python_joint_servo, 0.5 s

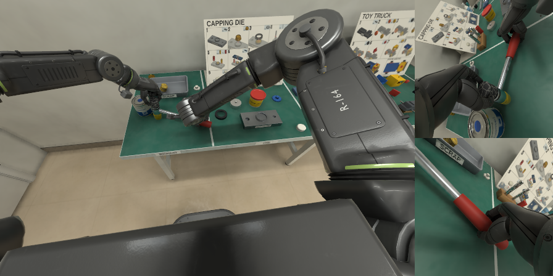R joints 106 8 -128 103 62 -69 126, 514 -20 14, 0 0 -100, 93 -36 0, 0, tips 13 33 103, 20 47 104, 5 44 104, -9 36 47, -18 35 42. L joints 111 40 -124 91 110 -38 -20, 585 153 100, 7 13 -99, -52 85 8, 16, tips 13 -21 104, 12 -63 105, 5 -37 56, -8 -34 51, -18 -33 46. Torso joints 588. Base. Camera 124 -8 495, 54 -7 -84, -13 -99 0
right.servo_j([1.852, 0.133, -2.240, 1.789, 1.089, -1.210, 2.199])
right.gripper.move(0.000)
right.move_thumb(0.013, 0.033, 0.103)
right.move_index(0.020, 0.047, 0.104)
right.move_middle(0.005, 0.044, 0.104)
right.move_ring(-0.009, 0.036, 0.047)
right.move_little(-0.018, 0.035, 0.042)
left.servo_j([1.941, 0.699, -2.158, 1.593, 1.921, -0.656, -0.341])
left.gripper.move(0.016)
left.move_thumb(0.013, -0.021, 0.104)
left.move_index(0.012, -0.063, 0.105)
left.move_middle(0.005, -0.037, 0.056)
left.move_ring(-0.008, -0.034, 0.051)
left.move_little(-0.018, -0.033, 0.046)
torso.move(0.588)
base.move(0.000, 0.000, 0.000)

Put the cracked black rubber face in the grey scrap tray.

right.servo_j([1.857, 0.138, -2.238, 1.796, 1.087, -1.209, 2.202])
right.gripper.move(0.001)
right.move_thumb(0.013, 0.043, 0.100)
right.move_index(0.019, 0.041, 0.102)
right.move_middle(0.005, 0.041, 0.102)
right.move_ring(-0.009, 0.036, 0.046)
left.servo_j([1.964, 0.681, -2.152, 1.850, 1.035, -0.895, 1.177])
left.gripper.move(0.001)
left.move_thumb(0.014, -0.033, 0.101)
left.move_index(0.015, -0.049, 0.102)
left.move_middle(0.005, -0.038, 0.053)
left.move_ring(-0.008, -0.035, 0.048)
left.move_little(-0.017, -0.034, 0.043)
torso.move(0.587)
